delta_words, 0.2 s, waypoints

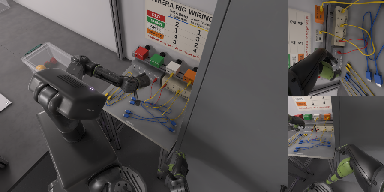R 101 950 313, -44 78 44, 71 0 70, 96, tips 15 -12 123, 21 106 124, 4 106 125, -13 107 122, -28 104 102. L -27 967 782, -22 80 56, -92 1 -39, 12, tips 15 -28 125, 15 -66 126, 7 -43 74, -10 -40 66, -21 -39 59. Base. Camera 1085, -1 81 58, 100 1 0

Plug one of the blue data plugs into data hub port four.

R right 0 tipaway 0 L left 17 down 3 near 16 ccw 20 tipleft 1t500500500i500500500m500500500r500500500l500500500 B500500500
